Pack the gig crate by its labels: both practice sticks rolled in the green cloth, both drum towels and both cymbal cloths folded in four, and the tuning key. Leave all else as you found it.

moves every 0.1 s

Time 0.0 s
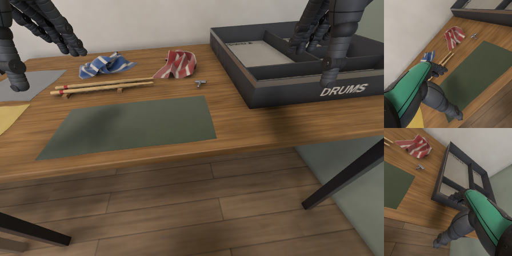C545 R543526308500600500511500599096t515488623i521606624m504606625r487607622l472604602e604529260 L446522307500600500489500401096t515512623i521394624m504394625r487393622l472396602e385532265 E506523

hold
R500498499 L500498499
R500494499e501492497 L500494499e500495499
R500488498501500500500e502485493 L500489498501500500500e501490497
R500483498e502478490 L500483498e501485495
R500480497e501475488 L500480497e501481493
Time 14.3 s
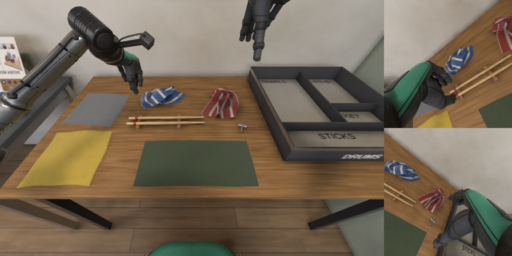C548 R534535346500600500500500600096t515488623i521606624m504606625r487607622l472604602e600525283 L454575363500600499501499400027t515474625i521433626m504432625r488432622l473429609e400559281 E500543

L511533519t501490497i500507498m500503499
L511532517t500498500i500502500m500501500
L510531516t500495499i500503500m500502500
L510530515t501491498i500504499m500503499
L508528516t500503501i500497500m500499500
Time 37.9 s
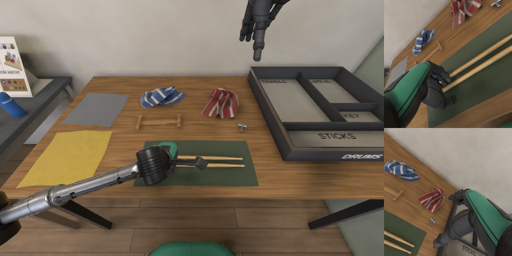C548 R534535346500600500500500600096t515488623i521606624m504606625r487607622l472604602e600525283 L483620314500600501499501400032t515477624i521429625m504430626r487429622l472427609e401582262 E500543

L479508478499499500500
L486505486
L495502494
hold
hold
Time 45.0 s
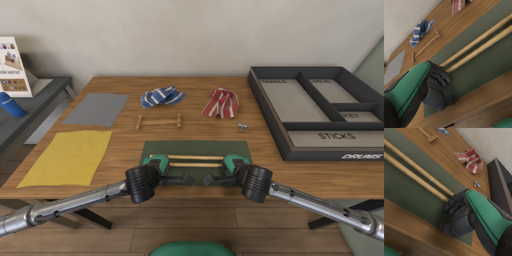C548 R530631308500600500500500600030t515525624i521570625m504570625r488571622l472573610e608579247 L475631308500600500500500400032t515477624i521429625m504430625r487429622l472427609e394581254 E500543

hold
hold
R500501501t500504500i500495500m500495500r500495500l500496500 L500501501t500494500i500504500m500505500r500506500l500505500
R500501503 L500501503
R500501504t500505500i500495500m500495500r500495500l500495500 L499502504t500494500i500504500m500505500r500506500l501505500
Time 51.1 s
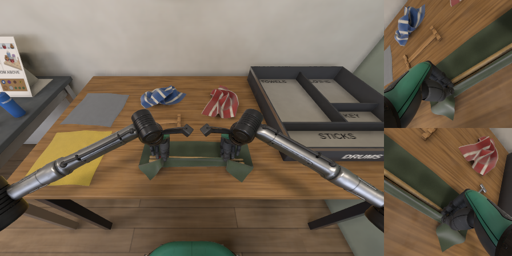C548 R530624323500596473500527596000t516540625i524551626m504547625r488547622l472549609e599579262 L474624323499596474500474404000t515459625i521447626m504452626r487454622l472451609e401578268 E500543

R501500482511500500500 L500500482511500500500
R501501485510500500500 L499502485510500500500
R501503486509500500500 L499503486509500500500
R500504486508500500500 L500504487508500500500e491499490
R500505487507500500500 L500506487507500500500
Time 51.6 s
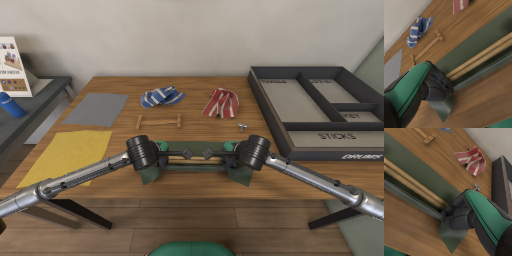C548 R530625316500600490500510600000t516540625i524551626m504547625r488547622l472549609e605579254 L474625316500600491500491400000t515459625i521447626m504452626r487454622l472451609e396579261 E500543

R500506488507500500500 L500507488507500500500
R500509490506500500500 L500509489506500500500
R500509491505500500500 L500509491505500500500
R501506494 L500506495
hold
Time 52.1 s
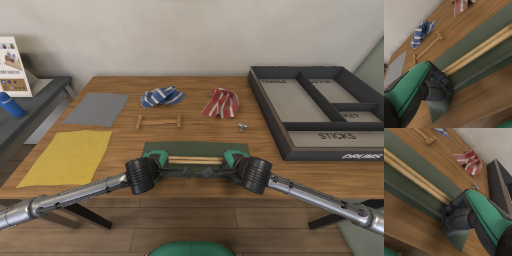C548 R530628311500600500500500600000t516540625i524551626m504547625r488547622l472549609e607579249 L475629312500600500500500400000t515459625i521447626m504452626r487454622l472451609e394580256 E500543

hold
hold
R500497499i495485494 L500497499t502476490r500499500
R500495498t500515493i497492496m500500498r499505500l499504501 L500494498t502484493i500509496m500501498r500495501l499495501
R500493497t500498498i499506499m500512500r500510500l499512502 L500493497t500502498i500495499m500488500r499483502l498485501
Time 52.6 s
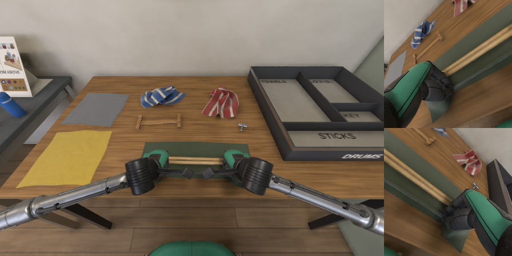C548 R530628311500600500500500600000t515541625i522552626m504548625r487548622l472550609e608579248 L475628311500600500500500400000t515459625i521447626m504451626r487452622l472450610e394580256 E500543

R500493498t500485500i499516500m500524502r500518500l500518501 L499493498t500516500i500485500m500481500r499476502l500482500
R500493498t499481501i499518500m500519501l501518500 L499494497t500519500i500483500r501486499l501482499
R500493497i499514500m500511500r501509499l501511499 L500494497i500488500m500488500r501492498l501490499
R500493497t500494500i500505500m500503499r500507500l501506499 L501494497t500506500m500495500l501495499
R500493497i500501500r500505500 L501493498
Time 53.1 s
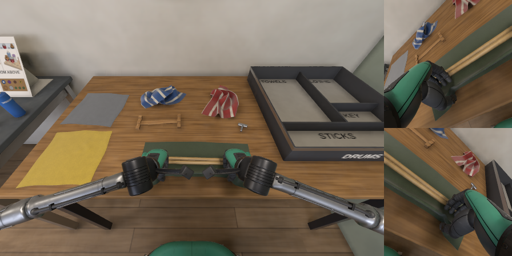C548 R530624310500600500500500600032t515523624i521571626m504570626r488568621l472572610e608578248 L475625310500600500500500400032t515477624i521429626m504430626r487430622l472428609e393579256 E500543

hold
R500498499 L500498499
hold
Li500501500
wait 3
L501499500
hold
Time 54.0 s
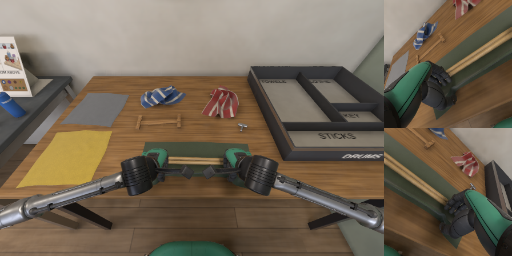C548 R530623309500600500500500600033t515523624i521571626m504570625r488571622l472573609e608578249 L475624309500600500500500400032t515477624i521430626m504430626r487429622l473427609e393579256 E500543

hold
hold
R511501499e511487496 L489501499
R523501499e520478490 L476503499
R531501499 L469503498
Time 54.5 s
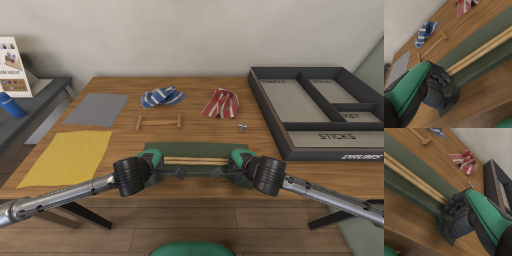C548 R536624309500600500500500600033t515523624i521571626m504570625r488571622l472573609e612574247 L469624309500600500500500400032t515477624i521430626m504430626r487429622l473427609e390576254 E500543

R530502498 L469503497
R530501499 L469502497
R529502498 L471502499
R519501498 L481501499
hold
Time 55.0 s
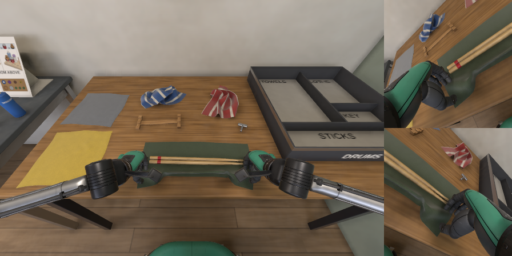C548 R548625308500600500500500600033t515523624i521571626m504570625r488571622l472573609e621561240 L456625309500600500500500400032t515477624i521430626m504430626r487429622l473427609e380565246 E500543

hold
hold
L500500500
R500500500
R499503499 L500503499
R498506498 L500506498
